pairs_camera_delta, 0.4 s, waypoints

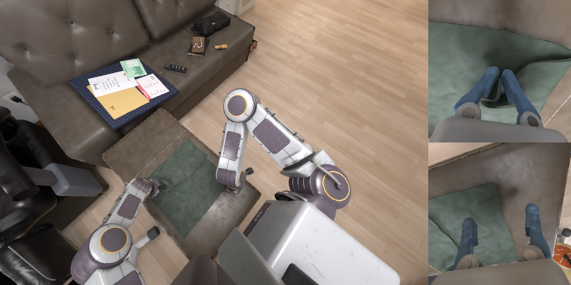R 78 196 664, 1 37 93, 74 62 -26, 72. L -290 242 730, 0 36 93, -61 -74 29, 4. Base. Camera 794, 0 -36 -93

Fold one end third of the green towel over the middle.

L: position x=+0 y=+0 z=+0 grip=+2 | base forward=+0 left=+0 turn_left=+0.0
